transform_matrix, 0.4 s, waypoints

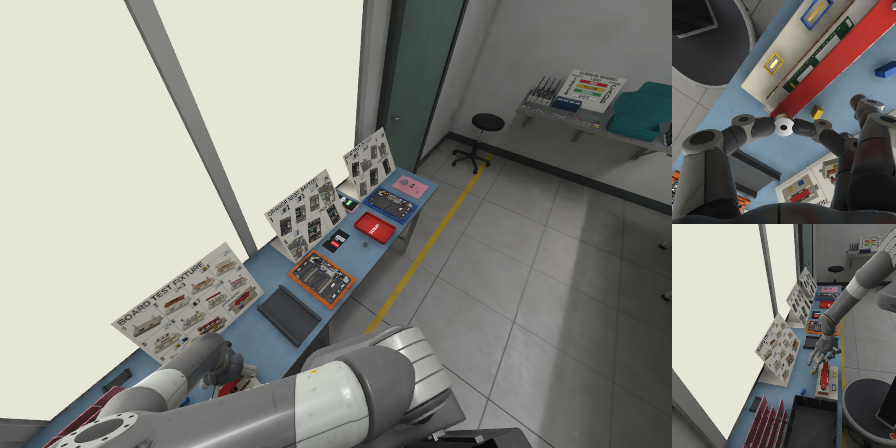R 259 410 107, 0 2 -100, 28 96 2, 19, tips 0 -23 157, 30 95 176, 0 20 159, -30 95 176. Base. Camera 14 135 1061, 62 -19 -76, -29 -96 0
matrix: -0.960 0.281 0.001 0.259 0.281 0.960 0.018 0.410 0.004 0.018 -1.000 0.107; gripper: 0.019; thumb: 0.000 -0.023 0.157; index: 0.030 0.095 0.176; middle: 0.000 0.020 0.159; ring: -0.030 0.095 0.176
base: 0.000 0.000 0.000

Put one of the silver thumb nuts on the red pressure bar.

matrix: -0.960 0.281 0.001 0.259 0.281 0.959 0.018 0.409 0.004 0.018 -1.000 0.102; gripper: 0.004; thumb: 0.000 -0.010 0.150; middle: 0.000 -0.004 0.145
